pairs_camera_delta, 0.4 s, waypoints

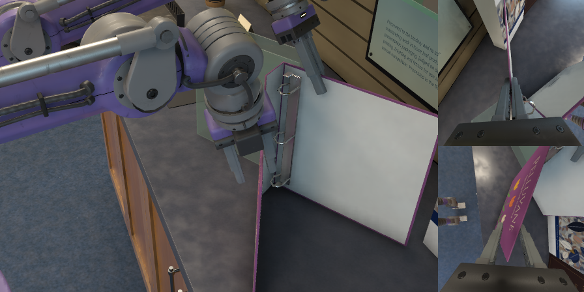R 51 32 754, 20 55 81, 95 -32 -2, 35. L 182 -106 945, 42 88 24, -62 47 -63, 3. Camera 743, 0 -80 -60

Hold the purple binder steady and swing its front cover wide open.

R: position x=-93 y=-14 z=+14 rotation rx=+5.6 ry=+4.8 rz=+13.8 grip=-1 | L: position x=+0 y=+0 z=+0 grip=-3
